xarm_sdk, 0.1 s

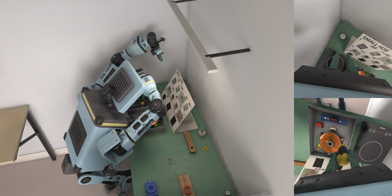R 400 96 219, 1 1 -100, -14 99 0, 31. L 662 270 353, 29 -1 -96, 0 -100 1, 22. Base. Camera -68 -1159 1454, 28 67 -68, 89 -44 -8
right.set_servo_cartesian([400.4, 96.3, 219.1, 179.7, 0.9, -171.9])
right.set_gripper_position(240)
left.set_servo_cartesian([662.1, 269.9, 353.0, 179.2, -17.2, 0.2])
left.set_gripper_position(170)
base.move(0.0, 0.0, 0.0)

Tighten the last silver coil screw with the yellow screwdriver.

right.set_servo_cartesian([402.2, 93.4, 214.1, 180.2, 1.0, -201.3])
right.set_gripper_position(167)
left.set_servo_cartesian([662.7, 270.0, 352.5, 179.2, -17.1, 0.2])
base.move(0.1, -0.3, 0.0)
